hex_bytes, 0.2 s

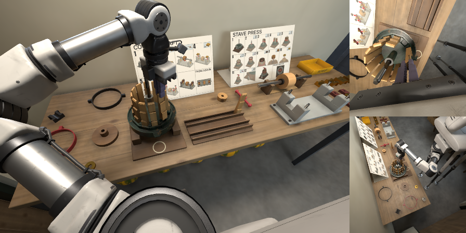R -50 336 396, 1 100 0, 70 -1 -71, 7. Base. Camera 1416, 0 76 65, 100 0 0

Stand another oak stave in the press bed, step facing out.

7D97E8835800800800FFF800800800
